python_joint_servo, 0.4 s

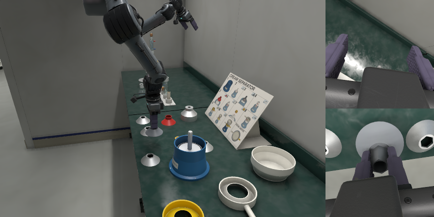R joints 0 65 -63 108 -34 -41 101, 174 -335 127, 0 0 -100, 0 -100 0, 25. L joints 16 22 -12 116 24 -94 14, 574 334 501, 61 25 -75, 40 -92 2, 94. Torso joints 769. Base. Camera 18 -1290 642, 19 89 -41, 98 -21 -2
right.servo_j([0.006, 1.139, -1.095, 1.889, -0.588, -0.707, 1.762])
right.gripper.move(0.025)
left.servo_j([0.284, 0.389, -0.218, 2.026, 0.424, -1.632, 0.252])
left.gripper.move(0.094)
torso.move(0.769)
base.move(0.000, 0.000, 0.000)

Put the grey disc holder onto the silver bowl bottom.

right.servo_j([0.035, 1.284, -1.027, 1.996, -0.711, -0.628, 1.862])
right.gripper.move(0.020)
left.servo_j([0.284, 0.390, -0.219, 2.026, 0.424, -1.632, 0.253])
